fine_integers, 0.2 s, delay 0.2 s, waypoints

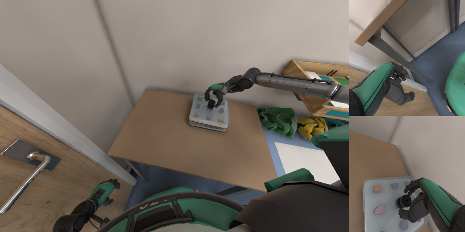R 476 -349 920, -1 -1 -100, 96 27 -1, 46, tips 15 16 124, 24 77 126, 6 78 126, -10 40 66, -22 40 59. L 245 238 644, 0 1 -100, -88 47 1, 40, tips 15 -19 125, 21 -74 125, 4 -74 125, -12 -75 122, -27 -77 109. Base. Camera 104 -22 1353, 60 -19 -78, -28 -96 2
47552,-34930,92035,-18899,-25031,209,4630,1506,1627,12412,2400,7749,12555,597,7764,12568,-992,4007,6604,-2185,3960,5906,24482,23801,64443,-16117,26934,144,4022,1480,-1910,12459,2094,-7431,12535,413,-7431,12512,-1238,-7491,12170,-2741,-7703,10925,0,0,0

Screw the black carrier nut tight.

47605,-35223,92134,-10660,-29510,59,4670,1505,1628,12413,2399,7731,12553,601,7798,12563,-993,4008,6609,-2085,3859,6000,24494,23801,64488,-16161,26895,169,4022,1544,-1912,12382,2091,-7475,12534,409,-7490,12485,-1241,-7510,12166,-2746,-7687,10925,10,0,-1
